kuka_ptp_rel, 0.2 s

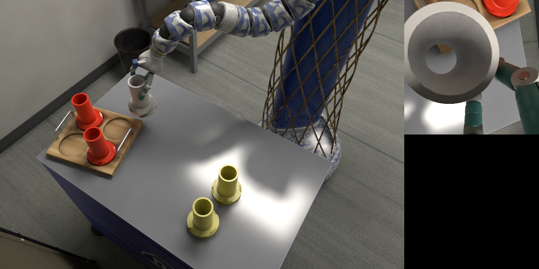R joints 81 4 3 27 7 -28 90, 204 -877 214, 11 -57 -81, -98 -19 0, 44, tips 0 -68 149, 7 9 146, -8 8 146. Torso joints 887. Camera 1090 -746 1115, -57 7 -82, 13 99 -1

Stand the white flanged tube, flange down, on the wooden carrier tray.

PTP_REL {A1 -0.84, A2 2.29, A3 -0.18, A4 -2.85, A5 -0.50, A6 1.49, A7 -0.59}
GRIP(29.5)
